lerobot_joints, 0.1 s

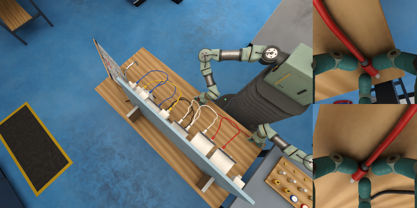R joints 63 62 -107 117 72 -90 96, 352 -387 2, 8 -28 -96, 100 3 7, 22, tips 0 -19 132, 15 9 131, -17 9 133. L joints 74 22 -123 118 87 -99 141, 332 158 3, 6 29 -95, -100 -3 -7, 22, tips 0 19 133, 16 -10 131, -17 -9 133. Torso joints 390. Base. Camera 905 -279 1301, -20 -26 -94, -69 73 -5
{"right_j1.pos": 62.9, "right_j2.pos": 61.9, "right_j3.pos": -107.0, "right_j4.pos": 117.4, "right_j5.pos": 71.5, "right_j6.pos": -89.8, "right_j7.pos": 95.6, "right_grip.pos": 15, "right_thumb_x.pos": 0.0, "right_thumb_y.pos": -19.1, "right_thumb_z.pos": 132.4, "right_index_x.pos": 15.2, "right_index_y.pos": 9.4, "right_index_z.pos": 130.9, "right_middle_x.pos": -17.0, "right_middle_y.pos": 9.5, "right_middle_z.pos": 132.8, "left_j1.pos": 74.0, "left_j2.pos": 21.9, "left_j3.pos": -123.5, "left_j4.pos": 118.3, "left_j5.pos": 87.5, "left_j6.pos": -99.1, "left_j7.pos": 141.3, "left_grip.pos": 15, "left_thumb_x.pos": 0.0, "left_thumb_y.pos": 19.2, "left_thumb_z.pos": 132.6, "left_index_x.pos": 15.6, "left_index_y.pos": -9.8, "left_index_z.pos": 131.4, "left_middle_x.pos": -16.5, "left_middle_y.pos": -9.3, "left_middle_z.pos": 133.0, "t1.pos": 389.9, "forward.pos": 0.0, "left.pos": 0.0, "turn_left.pos": 0.0}

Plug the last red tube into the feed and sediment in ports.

{"right_j1.pos": 62.7, "right_j2.pos": 61.8, "right_j3.pos": -107.2, "right_j4.pos": 117.1, "right_j5.pos": 71.6, "right_j6.pos": -89.9, "right_j7.pos": 95.7, "right_grip.pos": 10, "right_thumb_x.pos": 0.0, "right_thumb_y.pos": -14.9, "right_thumb_z.pos": 132.4, "right_index_x.pos": 13.3, "right_index_y.pos": 7.4, "right_index_z.pos": 132.9, "right_middle_x.pos": -12.7, "right_middle_y.pos": 7.8, "right_middle_z.pos": 132.9, "left_j1.pos": 73.8, "left_j2.pos": 21.8, "left_j3.pos": -123.6, "left_j4.pos": 118.1, "left_j5.pos": 87.7, "left_j6.pos": -99.0, "left_j7.pos": 141.2, "left_grip.pos": 9, "left_thumb_x.pos": 0.0, "left_thumb_y.pos": 15.1, "left_thumb_z.pos": 132.6, "left_index_x.pos": 12.8, "left_index_y.pos": -7.9, "left_index_z.pos": 132.3, "left_middle_x.pos": -11.5, "left_middle_y.pos": -6.3, "left_middle_z.pos": 132.0, "t1.pos": 389.8, "forward.pos": 0.0, "left.pos": 0.2, "turn_left.pos": 0.0}
